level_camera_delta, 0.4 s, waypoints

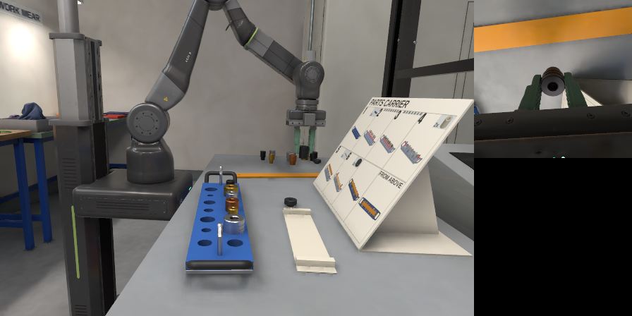R 211 162 970, 0 100 1, 100 0 8, 31. Base. Camera 264, 0 20 98, 100 -2 0

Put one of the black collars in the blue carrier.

R439499358499500500490 B500500500
